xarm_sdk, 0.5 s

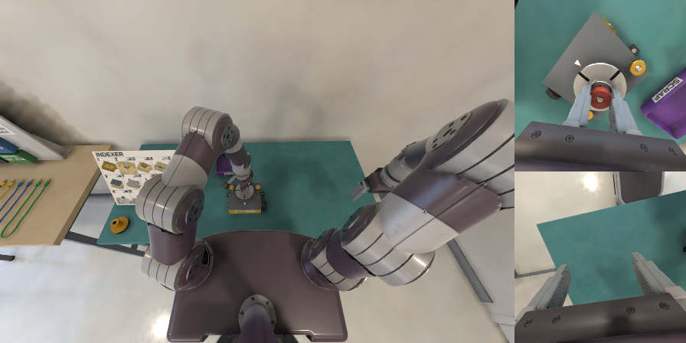R 266 -393 305, 0 0 -100, 0 100 0, 94. L 396 62 126, 0 1 -100, 84 55 0, 30. Base. Head 0 57. Camera 12 -1 859, 54 0 -84, 0 -100 0
right.set_servo_cartesian([266.4, -392.7, 305.0, 179.9, 0.2, -180.0])
right.set_gripper_position(850)
left.set_servo_cartesian([395.7, 62.5, 125.6, 179.8, -0.4, 123.2])
left.set_gripper_position(270)
base.move(0.0, 0.0, 0.0)
head.move(-0.1, 57.0)

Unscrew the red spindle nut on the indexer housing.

right.set_servo_cartesian([266.5, -393.0, 304.8, 179.8, 0.2, -180.0])
left.set_servo_cartesian([396.1, 61.2, 126.1, 180.3, 0.1, 191.0])
left.set_gripper_position(0)
base.move(0.1, -0.2, 0.0)
